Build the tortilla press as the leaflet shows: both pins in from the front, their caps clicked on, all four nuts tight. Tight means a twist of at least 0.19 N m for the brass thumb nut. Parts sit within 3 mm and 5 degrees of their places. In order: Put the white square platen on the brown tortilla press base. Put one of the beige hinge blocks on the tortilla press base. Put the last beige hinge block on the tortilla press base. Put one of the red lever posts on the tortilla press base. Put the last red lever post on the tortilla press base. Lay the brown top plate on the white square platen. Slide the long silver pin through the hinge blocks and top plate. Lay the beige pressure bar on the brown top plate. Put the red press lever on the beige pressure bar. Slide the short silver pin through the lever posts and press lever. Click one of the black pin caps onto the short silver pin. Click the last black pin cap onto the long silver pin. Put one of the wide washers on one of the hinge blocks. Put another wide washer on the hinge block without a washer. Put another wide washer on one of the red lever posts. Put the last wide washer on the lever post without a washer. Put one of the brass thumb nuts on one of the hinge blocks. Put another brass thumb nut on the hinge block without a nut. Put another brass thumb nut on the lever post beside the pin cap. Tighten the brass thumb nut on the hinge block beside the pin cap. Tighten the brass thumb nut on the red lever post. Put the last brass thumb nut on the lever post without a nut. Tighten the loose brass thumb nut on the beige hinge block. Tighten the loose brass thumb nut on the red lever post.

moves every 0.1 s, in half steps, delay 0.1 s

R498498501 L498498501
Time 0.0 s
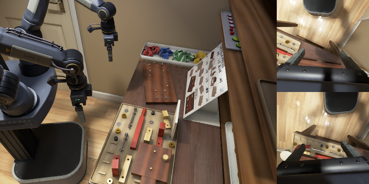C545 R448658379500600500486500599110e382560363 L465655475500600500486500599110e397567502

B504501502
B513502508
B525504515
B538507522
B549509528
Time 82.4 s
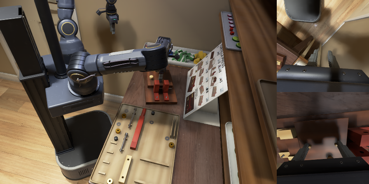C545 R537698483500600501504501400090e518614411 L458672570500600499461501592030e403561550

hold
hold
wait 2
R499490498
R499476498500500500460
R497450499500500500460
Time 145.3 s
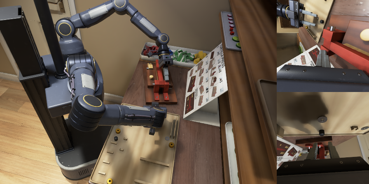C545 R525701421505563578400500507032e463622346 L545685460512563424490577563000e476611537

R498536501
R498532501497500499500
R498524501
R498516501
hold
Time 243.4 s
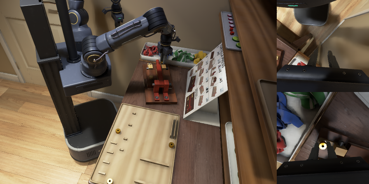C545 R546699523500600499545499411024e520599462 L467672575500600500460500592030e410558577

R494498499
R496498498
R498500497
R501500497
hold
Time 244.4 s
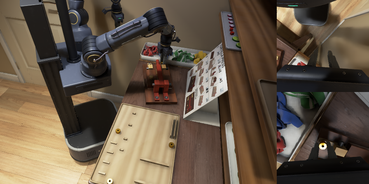C545 R546700523500600500545500411024e520599462 L467672575500600500460500592030e410558577

hold
R499502498
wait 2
R499504498500518500500
R499504498500540500500
R497504499500574500500
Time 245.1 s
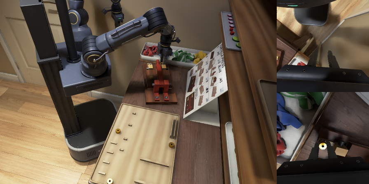C545 R546700523500600500537500407024e520599463 L467672575500600500460500592030e411558577

R497504499500600500500
R497504499500614500500
R498504501502618499500
R498504501502620499500
R498504501500618500500
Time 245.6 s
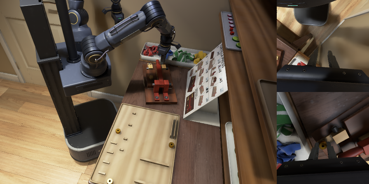C545 R546700523500600500448500414024e517594468 L467672575500600500460500592030e411558577

R498504501500620500500
R498504501502622499500
R498504501502618499500
R499504503500618500500
R499504503500620500500
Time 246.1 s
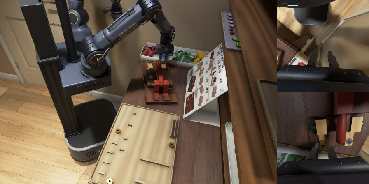C545 R546700523500600500400500505024e513589475 L467672575500600500460500592030e411558577

R501504502501618497500
R501504502501620497500
R501504502502620499500
R501504502502620499500
R503504501499622498500
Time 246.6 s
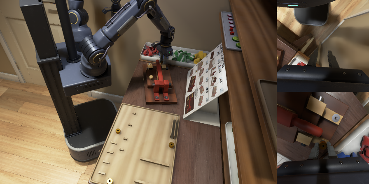C545 R546700523500600500456500590024e508585484 L467672575500600500460500592030e411558577

R503504501499620498500
R503504501501620497500e483500535
R503504501501620497500
R503504501501622497500
R502504499499622498500
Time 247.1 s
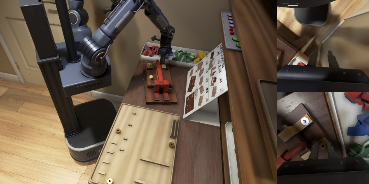C545 R546700523499600500557501582024e502584493 L467672575500600500460500592030e411558577

R502504499499620498500
R502504499499620498500
R502504499499616498500
R502504499499588498500
R502504499501560497500
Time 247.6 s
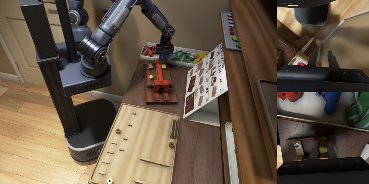C545 R546700523499600500600501492024e496585504 L467672575500600500460500592030e411558577

R501504497501530497500
hold
hold
R499498498500500500500
hold
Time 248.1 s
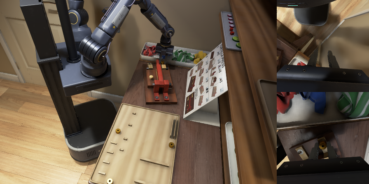C545 R546700523500600500596500474024e494585506 L467672575500600500460500592030e411558577

hold
hold
R499498498500500500514
R499498498500500500512
hold
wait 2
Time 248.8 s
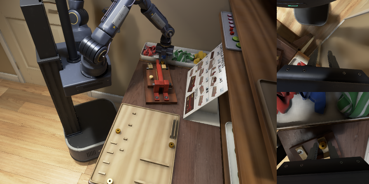C545 R546700523500600500596500474037e494585506 L467672575500600500460500592030e410558577

hold
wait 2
R499492498
R499480498
R499450498
R498426494499498498500
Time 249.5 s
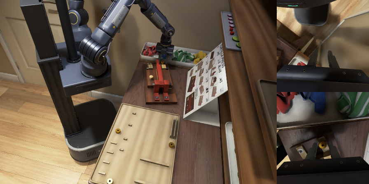C545 R546698523499600500596501474036e493584506 L467672575500600500460500592030e410558577

R492422481499492498500
R480438463500484500500
R465464432501468502500
R453484402500454500500
R442496382500446500500
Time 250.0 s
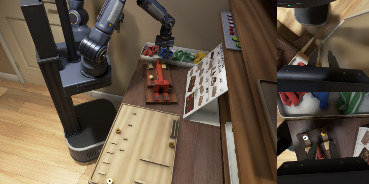C545 R542683516500600500599500486036e486573496 L467672575500600500460500592030e410558577

R439498377500444500500
R440498379498442501500
R440500379498442501500
R439502377498442501500
R438502376500442500500
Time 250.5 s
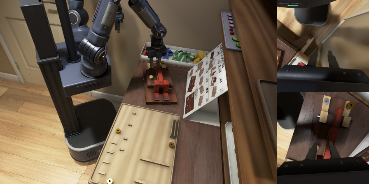C545 R527682484500600500593500537036e480562470 L467672575500600500460500592030e411558577

R438500376500442500500
R438500376498442501500
R439500377497442499500
R440498379497442499500
R439498377498442501500
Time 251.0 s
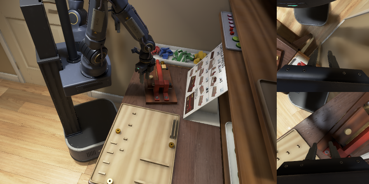C545 R511683452501600501561499579036e467560444 L467672575500600500460500592030e411558577

R438498373498442501500
R441500376498442501500
R443502380498444501500
R456510407498456501500
R468516433498468501500
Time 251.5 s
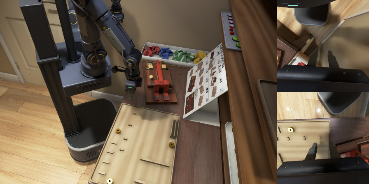C545 R495683421500600501514499599036e451561432 L467672575500600500460500592030e411558577

R477518446496476501500
R479518447496478501500
R477522446497476499500
R474532445500474500500e588526500
R471540445500472500500e585536480
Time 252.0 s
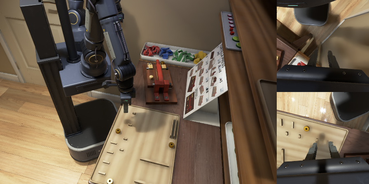C545 R488688406500600500489500599036e468561439 L467672575500600500460500592030e411558577

R470546443500472500500e578544466
R472548447499474498500e560546453
R474556450499476498500e548552442
R479556461499482498500e531548441
R487540480500490500500e516532459
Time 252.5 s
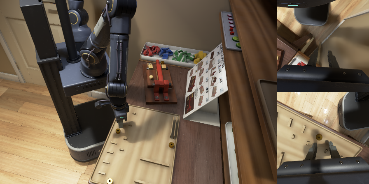C545 R482700392500600500467500594036e486573429 L467672575500600500460500592030e411558577

R494516494
R498504501
hold
hold
hold
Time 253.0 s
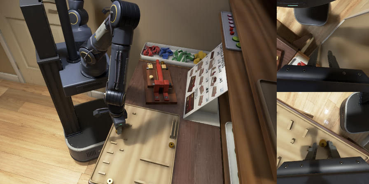C545 R480706389500600500463500593036e488577423 L467672575500600500460500592030e411558577

hold
R497502499
R497504499
R497510499498498501500
R498514501
R498514501
R498508501499500498500
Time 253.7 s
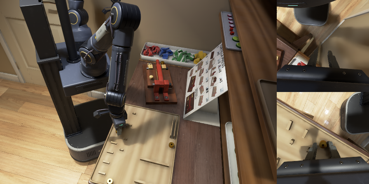C545 R480708389499600500462500592036e489579421 L467672575500600500460500592030e411558577

hold
hold
hold
R498498501500500500464
hold
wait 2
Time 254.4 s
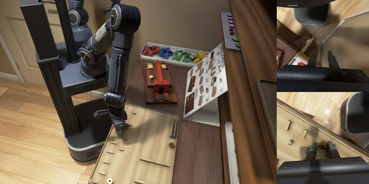C545 R480710389500600499462501592036e489579421 L467672575500600500460500592030e411558577

hold
hold
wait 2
R500490500
R499474503
R503442512500492500500
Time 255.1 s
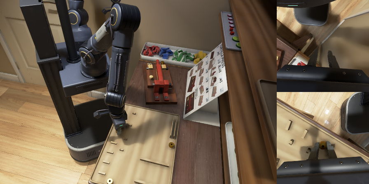C545 R480708389500600499462501592024e489579421 L467672575500600500460500592030e411558577

R506418527500480500500
R514420551500464500500
R521434572501450502500e404436554
R528450590501438502500e385448532
R535468611500422500500e386466508
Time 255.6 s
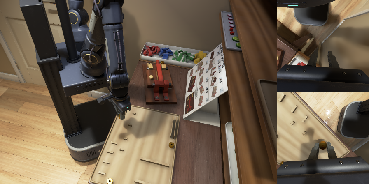C545 R484691401500600499437500577024e474564435 L467672575500600500460500592030e411558577

R540484627500410500500e416486493
R543492632500404500500
R543494635501404502500
R542496633503404501500
R542498637502402499500
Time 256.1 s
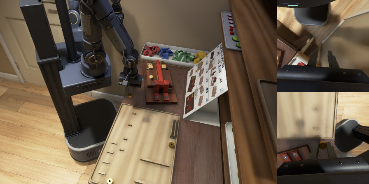C545 R495687434500600499400500507024e457560435 L467672575500600500460500592030e411558577

R544500636502402499500
R544500634501404502500
R543500635501404502500
R541502636503402501500
R542500637503400501500
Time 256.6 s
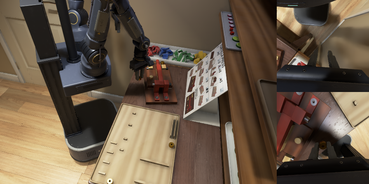C545 R507687469500600499432499427024e473561446 L467672575500600500460500592030e411558577

R542498633503404501500
R543500635503402501500
R542500633503404501500
R542500630503408501500e555536566
R538500621500414500500e552536564
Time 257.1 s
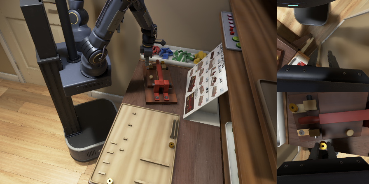C545 R518687504500600500512500401024e489567462 L467672575500600500460500592030e411558577

R529502596500432500500e542534549
R519512562502456499500
R508534531502478499500
R501546509
R500542500
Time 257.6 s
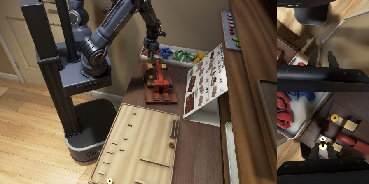C545 R524692523500600499554500416024e499575475 L467672575500600500460500592030e410558577

R501530497
hold
R499502498
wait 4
R497500499
R497502499
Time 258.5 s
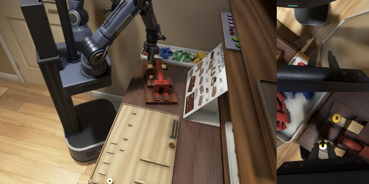C545 R524698522500600500553500415024e502578478 L467672575500600500460500592030e410558577

hold
R499502498
R499502498
R499506498
R497510499
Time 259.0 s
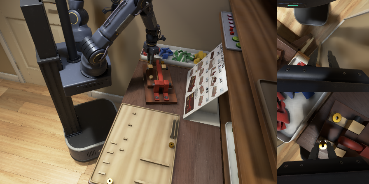C545 R524698522500600500553500415024e502579478 L467672575500600500460500592030e410558577

R497510499
R499506498
R499498498
hold
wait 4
R497500499500518500500
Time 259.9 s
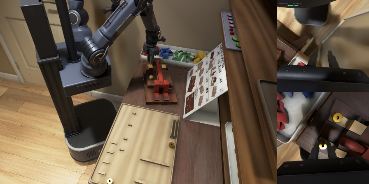C545 R524700522500600500553500415024e503579479 L467672575500600500460500592030e410558577

R497500499500540500500
R497500499500574500500
R497500499500602500500
R497500499500616500500
R497500499500620500500e471490540
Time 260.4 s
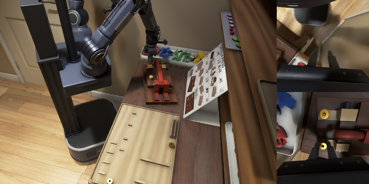C545 R524700522500600500506500400024e500578483 L467672575500600500460500592030e410558577

R497500499500622500500
R498500501500620500500
R498500501502620499500
R498500501502620499500e466498544
R498500501500622500500
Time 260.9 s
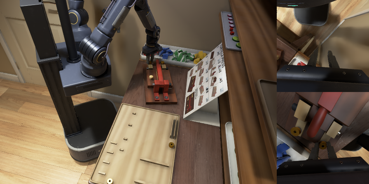C545 R524700522500600500415500448024e493576492 L467672575500600500460500592030e411558577

R498500501499620498500
R499500503499622498500
R499500503500622500500
R501500502502618499500
R501500502501620497500
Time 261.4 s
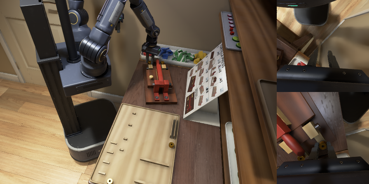C545 R524700522500600499415500553024e485576503 L467672575500600500460500592030e411558577

R501500502501622497500e462516549
R501500502501620497500
R501500502499622498500
R501500502500620500500
R501500502499618498500e466528546
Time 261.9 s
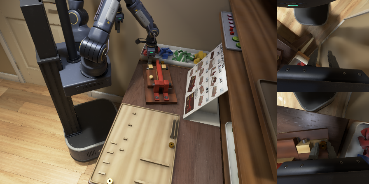C545 R524700522500600500509500600024e476580515 L467672575500600500460500592030e410558577

R500500500499622498500
R500500500501622497500e465534545
R502500499502622499500
R502500499500622500500
R500500500499614498500e474538536
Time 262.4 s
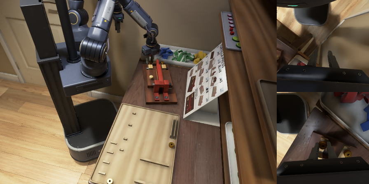C545 R524700522499600500593501538024e467588525 L467672575500600500460500592030e410558577

R500500500499590498500
R500500500499558498500
R499500498500530500500
hold
hold
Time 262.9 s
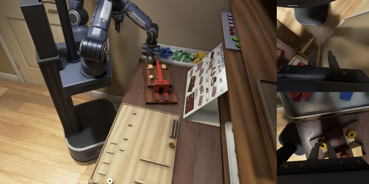C545 R524700522500600500595500470024e463593531 L467672575500600500460500592030e411558577

R499500498502498499515
R499500498502498499512
hold
R499500498500500500500
hold
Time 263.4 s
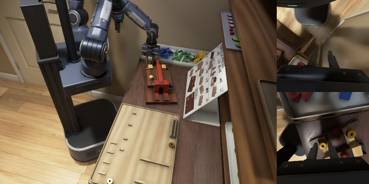C545 R524700523500600500595500470036e463593531 L467672575500600500460500592030e411558577

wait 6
R501500497
hold
hold
hold
R499488498
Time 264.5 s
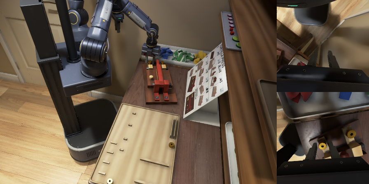C545 R524701522500600500595500470036e463593531 L467672575500600500460500592030e411558577

R499474498
R499444498e475480490
R498422494
R500420478500494500500
R505440456500486500500
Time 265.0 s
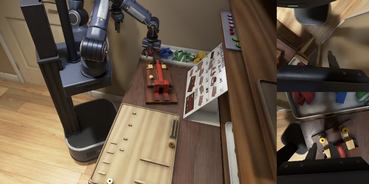C545 R524688522500600500595500470036e459589529 L467672575500600500460500592030e410558577

R512466420500474500500
R515486388500464500500
R519500368500458500500e563462442
R519502365500458500500e567466435 L501498497
R518500359498456501500 L504498495500496500500
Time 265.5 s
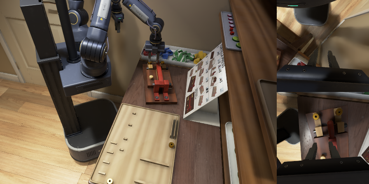C545 R528682496500600500600500499036e466578516 L467672575500600500460500592030e410558577

R516498363497456499500 L514496488500486500506
R516498363499454498500 L539494472500468500500
R516498360500454500500 L566494455500446500500
R517498358500456500500 L591496438500428500500
R517498362499456498500e550494408 L603496430500418500500
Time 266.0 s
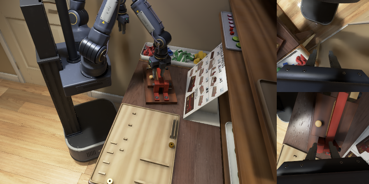C545 R532682460500600501592500538036e483569491 L477671568500600500435500576036e418558573

R518498364497456499500e545502411 L608496427500412500500
R518498364497456499500e542510410 L608496427501410497500
R520496363500454500500 L610498428501410497500
R518496364500454500500 L610500428499410498500
R516498360497454499500 L613506428499408498500
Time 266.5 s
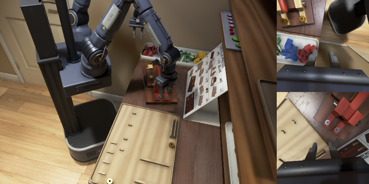C545 R538682424500600501570500572036e494570466 L506670549500600501400500507036e441563554

R514504364499456498500 L609514429499410498500
R516520360500456500500e548554416 L610534430499408498500
R517542365500456500500e556572418 L607556433501412497500
R516568368497458499500 L601578439501418497500
R512580380499462498500 L586586449499430498500
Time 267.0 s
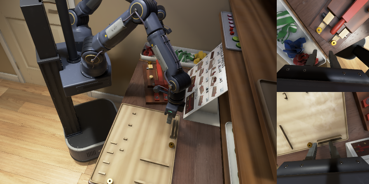C545 R542688389499600500536500593036e505582443 L535679530499600501426500433036e463582532

R507582409499470498500 L559582466499450498500
R504570445499480498500 L530564483499474498500
R502546475 L509542496498488497500
R500524493 L501520502
R500506500499500498500 L498506504
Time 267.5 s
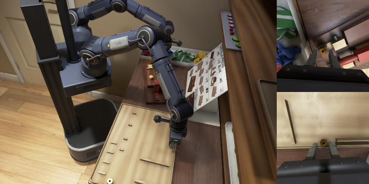C545 R545706371500600500518500598036e512601427 L546696523500600500451500413036e476602525

hold
R498498501
L498498501
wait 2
R497496502
hold
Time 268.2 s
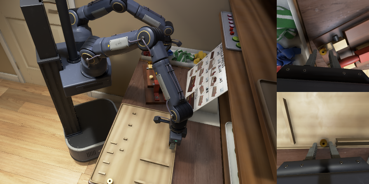C545 R545706371500600500518500598036e513601426 L546697523500600500451500413036e476602525

R497496502
hold
hold
R498500501
R499504503
R498510504
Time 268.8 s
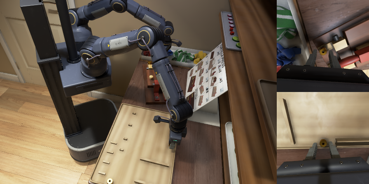C545 R544706371500600500518500598036e513601427 L546697523500600500451500413036e476602525

R497514502
R497512502
R498506501
R498502501
hold
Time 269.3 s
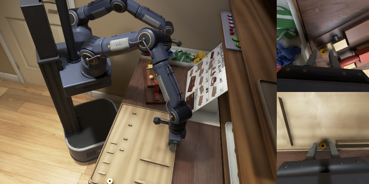C545 R544709372500600500518500598036e513603426 L546697523500600500451500413036e476602525

hold
R498498501500500500464
hold
hold
hold
hold
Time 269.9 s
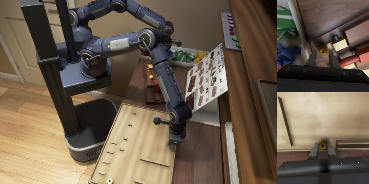C545 R545710372500600500518500598024e513603426 L546697523500600500451500413036e476602525

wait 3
R497484502
R497468502
R497440502500498500500
R496420505500492500500
R498424523500472500500e480452525
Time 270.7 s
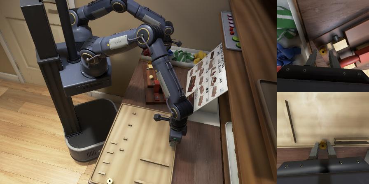C545 R544701372500600500517500599024e512599427 L546697523500600500451500413036e476602525

R498448544500448500500
R499474568500420500500
R498490585500398500500
R499498597500386500500
R497498598500384500500
